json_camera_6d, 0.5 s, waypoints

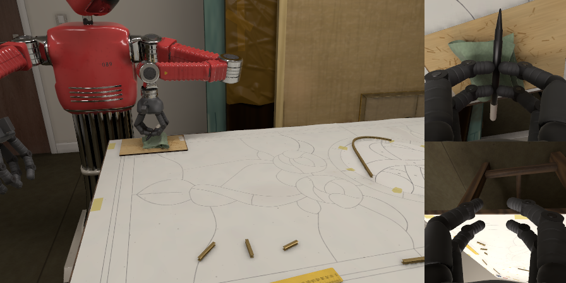R -440 88 665, 35 91 23, -4 -23 97, 32, tips 18 -24 147, 18 24 147, -18 24 147, -18 -24 147. L -226 -25 1125, -1 92 39, -100 -4 8, 4, tips 18 11 130, 18 -9 130, -18 -10 130, -18 10 130. Camera 458, 0 -92 -39
{"right": {"position": [-0.440, 0.088, 0.665], "rotation": [-0.935, 0.351, 0.045, -0.042, -0.235, 0.971], "gripper": 0.032, "thumb": [0.018, -0.024, 0.147], "index": [0.018, 0.024, 0.147], "middle": [-0.018, 0.024, 0.147], "ring": [-0.018, -0.024, 0.147]}, "left": {"position": [-0.226, -0.025, 1.125], "rotation": [-0.090, 0.388, -0.917, -0.996, -0.041, 0.080], "gripper": 0.004, "thumb": [0.018, 0.011, 0.130], "index": [0.018, -0.009, 0.130], "middle": [-0.018, -0.010, 0.130], "ring": [-0.018, 0.010, 0.130]}}

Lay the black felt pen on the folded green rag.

{"right": {"position": [-0.440, 0.088, 0.666], "rotation": [-0.935, 0.351, 0.045, -0.042, -0.235, 0.971], "gripper": 0.032, "thumb": [0.018, -0.024, 0.147], "index": [0.018, 0.024, 0.147], "middle": [-0.018, 0.024, 0.147], "ring": [-0.018, -0.024, 0.147]}, "left": {"position": [-0.233, -0.023, 1.128], "rotation": [-0.090, 0.387, -0.918, -0.996, -0.045, 0.079], "gripper": 0.000, "thumb": [0.018, 0.008, 0.128], "index": [0.018, -0.003, 0.127], "middle": [-0.018, -0.003, 0.127], "ring": [-0.018, 0.004, 0.127]}}
